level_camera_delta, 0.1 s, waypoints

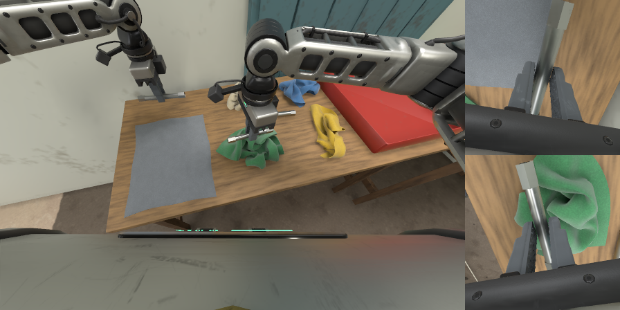R 51 335 262, 0 100 0, -30 0 95, 16. L -229 335 414, 0 100 0, -13 0 99, 19. Base. Head 0 60. Camera 1267, 0 87 50, 100 0 0

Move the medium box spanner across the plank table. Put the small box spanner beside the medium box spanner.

R500500500500499500492 L500499501500500500491 B500500560 E498496
